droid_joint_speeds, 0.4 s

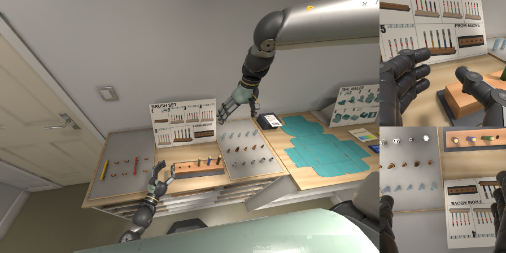R joints -39 140 45 111 -69 32 62, 494 -267 377, 0 0 -100, 0 100 0, 126, tips 0 -75 145, 23 74 147, 0 74 147, -23 74 147. L joints -35 7 -13 112 -11 11 85, 430 64 116, 90 -44 -4, -44 -90 0, 32, tips 0 26 145, 23 -24 147, 0 -24 147, -23 -24 147. Torso joints 885. Base. Head -8 48. Camera 131 -12 750, 66 -9 -74, -14 -99 0

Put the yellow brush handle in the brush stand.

[0.00, 0.00, 0.00, 0.00, 0.00, 0.00, 0.00, 0.00, 0.000, 0.000, 0.000, 0.000, 0.000, 0.000, 0.000, 0.000, 0.000, 0.000, 0.000, 0.000, -0.04, 0.09, 0.26, 0.18, 0.12, -0.28, 0.26, 0.74, 0.000, 0.000, 0.000, 0.000, 0.000, 0.000, 0.000, 0.000, 0.000, 0.000, 0.000, 0.000, 0.001, 0.000, 0.000, 0.000, 0.00, 0.00]
